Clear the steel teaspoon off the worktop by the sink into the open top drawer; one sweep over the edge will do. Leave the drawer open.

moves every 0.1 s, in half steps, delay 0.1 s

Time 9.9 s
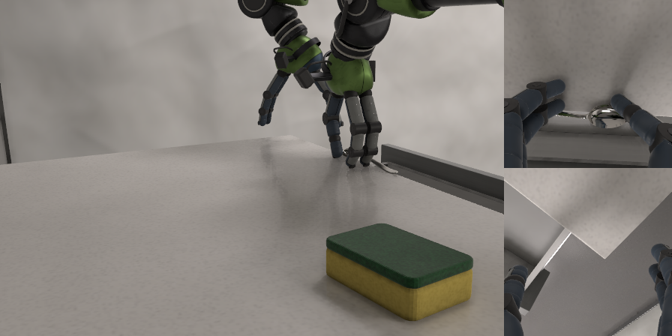C513 R524534508500600500409500540126t500425646i512574647m488574647e582447482 L538538450500600499467501594048t500533646i512468647m488468647e592474363

L537500515
L535500513
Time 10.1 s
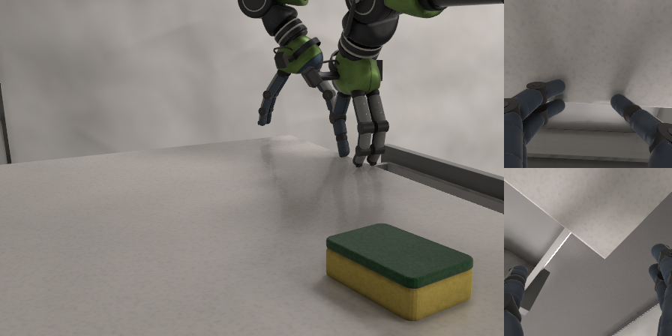C513 R524534508500600500409500540126t500425646i512574647m488574647e582447482 L542538451500600499468501595048t500533646i512468647m488468647e593474362

L535500513
L532498510501502499500
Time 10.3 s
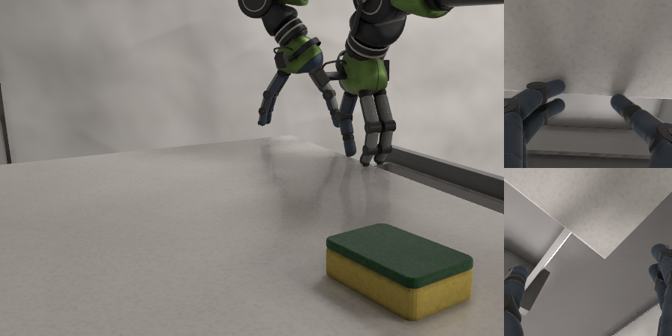C513 R524534508500600500409500540126t500425646i512574647m488574647e582447482 L544538452500600499468501595048t500533646i512468647m488468647e594474362

L532498507
L527498505
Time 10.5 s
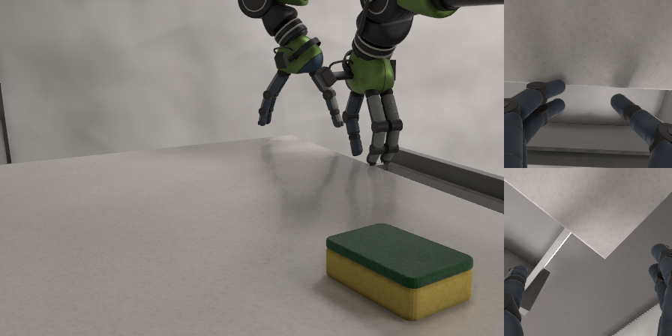C513 R524534508500600500409500540126t500425646i512574647m488574647e582447482 L547538453500600499469501595048t500533646i512468647m488468647e594474361

L521498504
hold
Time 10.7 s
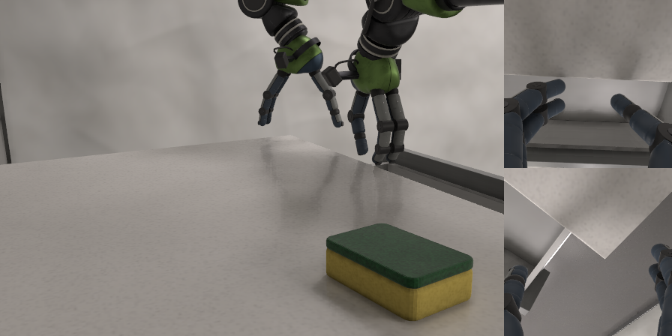C513 R524534508500600500409500540126t500425646i512574647m488574647e582447482 L549538453500600499469501595048t500533646i512468647m488468647e595474361

hold
hold
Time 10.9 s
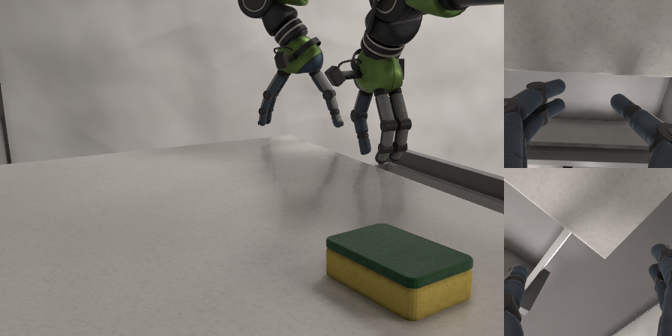C513 R524534508500600500409500540126t500425646i512574647m488574647e582447482 L549538454500600499469501595048t500533646i512468647m488468647e595474361

hold
L501492499t500503500i500497500m500497500
L503486497
L501476496t500506500i500493500m500493500
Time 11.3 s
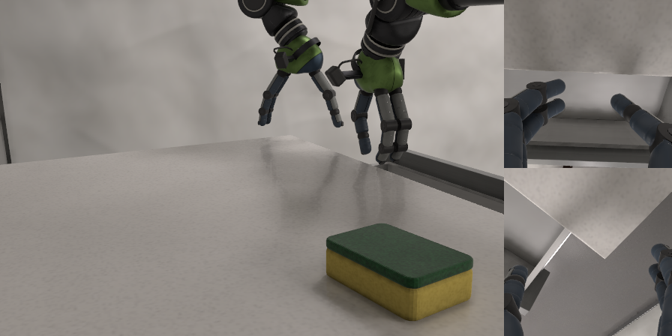C513 R524534508500600500409500540126t500425646i512574647m488574647e582447482 L549538454501600499469501595049t500534646i512468647m488468647e595474361

L499470493t500503500i500497500m500497500
L496462493t500507500i500493500m500493500
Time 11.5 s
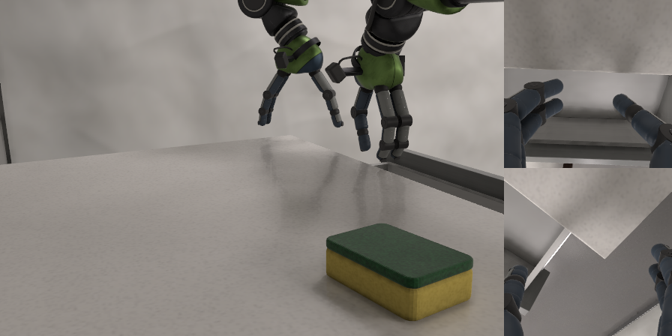C513 R524534508500600500409500540126t500425646i512574647m488574647e582447482 L549537454500600499469501595055t500537646i512465647m488465647e595475361

L494458491t500504500i500496500m500496500
L493454490t500508500i500492500m500492500
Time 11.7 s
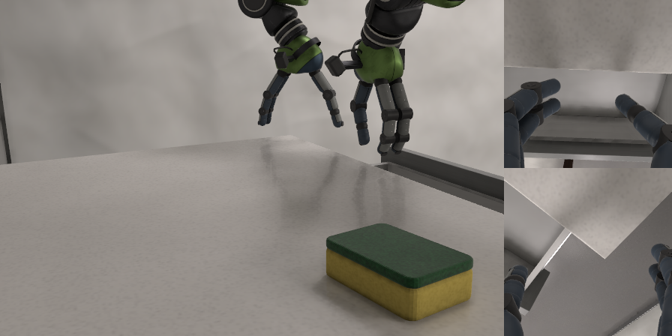C513 R524534508500600500409500540126t500425646i512574647m488574647e582447482 L549533453501600499469501595063t500541646i512461647m488461647e595475360

L492454489t500503500i500496500m500496500
L489456486t500508500i500492500m500492500
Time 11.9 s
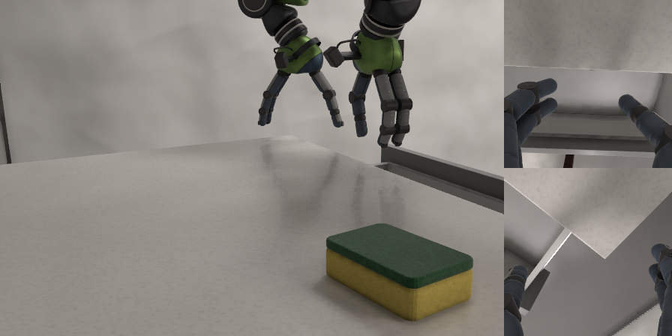C513 R524534508500600500409500540126t500425646i512574647m488574647e582447482 L548531453501600499469501595068t500543646i512458647m488458647e595475360

L487460481t500504500i500496500m500496500
L485464481t500508499i500492499m500492499
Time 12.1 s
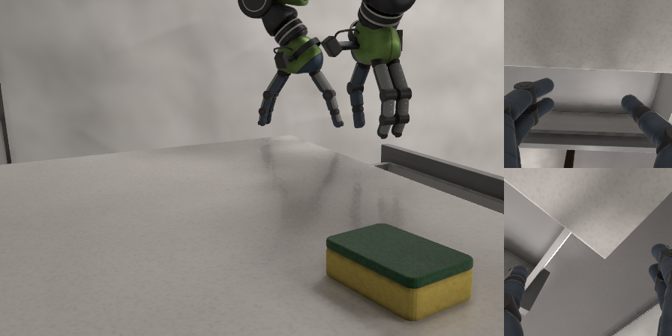C513 R524534508500600500409500540126t500425646i512574647m488574647e582447482 L547526451501600499469501595077t500548646i512454647m488454647e595475360

L483466480t500505499i500495499m500495499
L480466480t500508500i500492500m500492500
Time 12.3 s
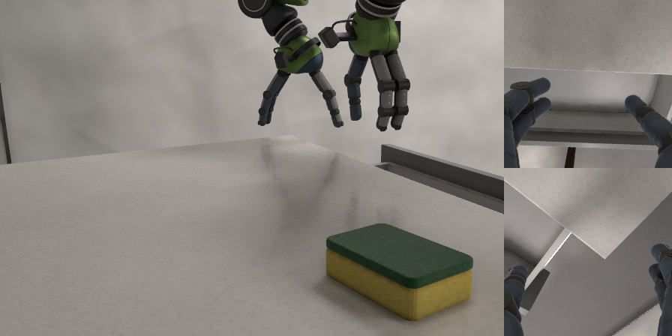C513 R524534508500600500409500540126t500425646i512574647m488574647e582447482 L546524450501600499469501595081t500550646i512452647m488452647e595475359

L480466477t500503500i500496500m500496500
L478468474t500507500i500493500m500493500
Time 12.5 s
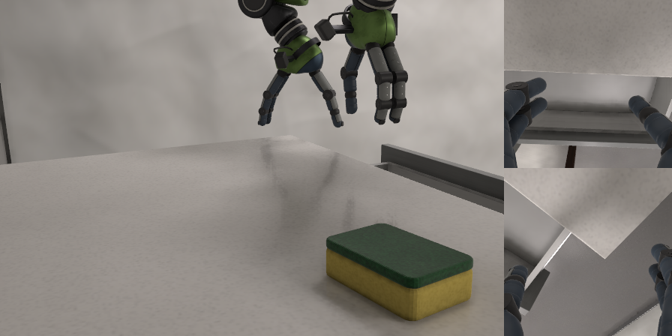C513 R524534508500600500409500540126t500425646i512574647m488574647e582447482 L544521449501600499469501595092t500555645i512446647m488446647e595475359

L476470473t500504500i500496500m500496500
L473474473t500508500i500492500m500492500
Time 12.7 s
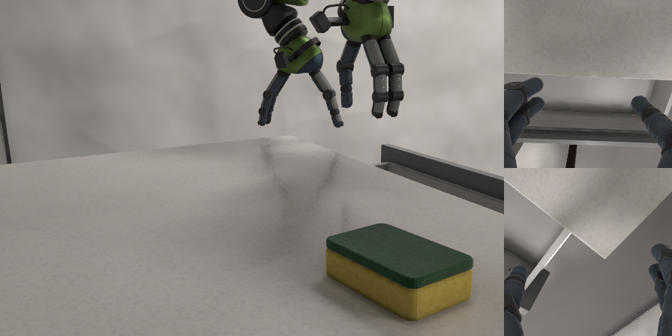C513 R524534508500600500409500540126t500425646i512574647m488574647e582447482 L542518447501600499469501595098t500558645i512443647m488443647e595475359

L473476473t500504500i500496500m500496500
L472478471t500507500i500492500m500492500
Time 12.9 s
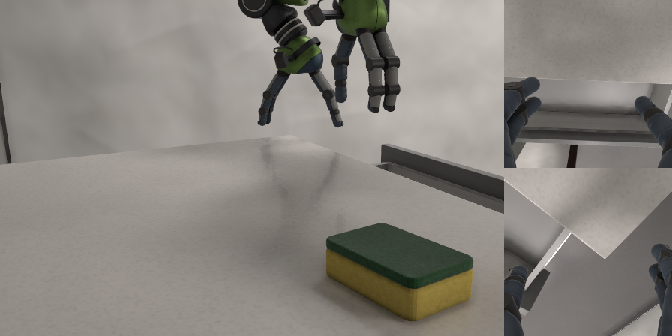C513 R524534508500600500409500540126t500425646i512574647m488574647e582447482 L541517445501600499469501595103t500561645i512441647m488441647e595475359

L472478471t500504500i500496500m500496500
L471482467t500507500i500493500m500493500
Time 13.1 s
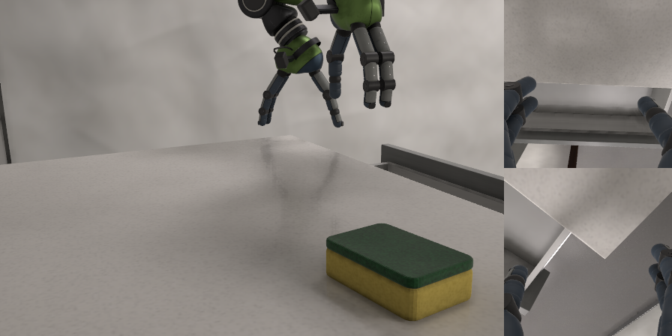C513 R524534508500600500409500540126t500425646i512574647m488574647e582447482 L538515443501600499469501595110t500564645i512437647m488437647e595475359

L469486466t500504500i500496500m500496500
L471490467t500507500i500493500m500493500
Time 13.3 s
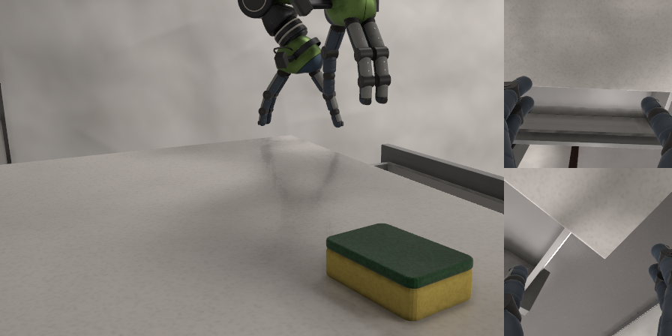C513 R524534508500600500409500540126t500425646i512574647m488574647e582447482 L535513440501600499469501595121t500569645i512431647m488431647e595475358

L475494469
L479496473
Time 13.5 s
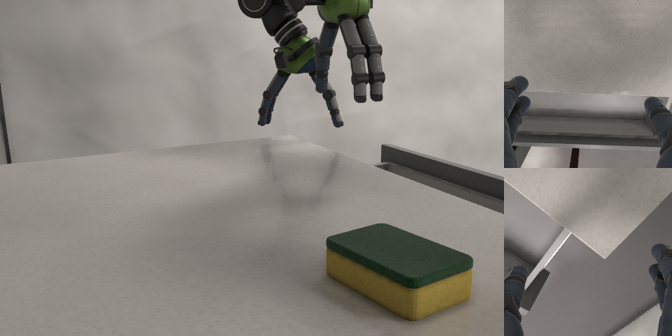C513 R524534508500600500409500540126t500425646i512574647m488574647e582447482 L533513438501600499469501595126t500572645i512429647m488429647e595475358

L483496480
L490498487
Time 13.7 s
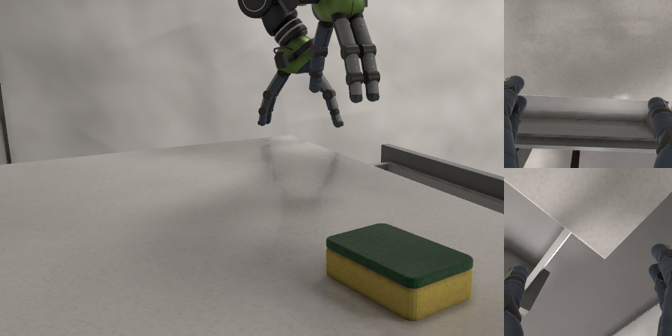C513 R524534508500600500409500540126t500425646i512574647m488574647e582447482 L531513436501600499469501595126t500575645i512426647m488426647e595475358

L496498493
hold
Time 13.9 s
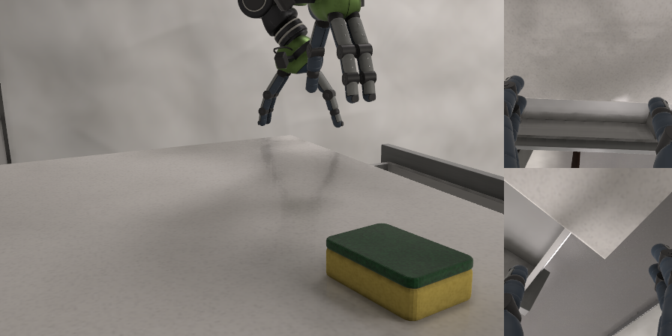C513 R524534508500600500409500540126t500425646i512574647m488574647e582447482 L530512435501600499469501595126t500575645i512426647m488426647e595475358

hold
hold
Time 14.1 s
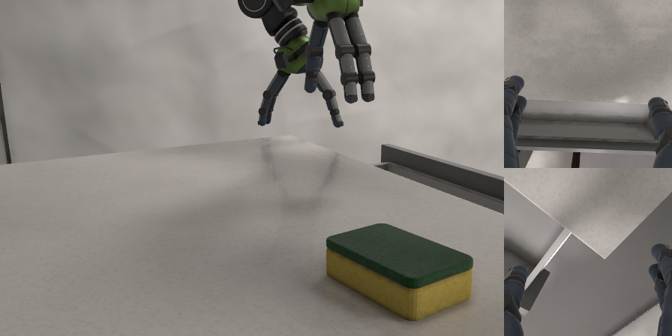C513 R524534508500600500409500540126t500425646i512574647m488574647e582447482 L530512435501600499469501595126t500575645i512426647m488426647e595475358

hold
hold
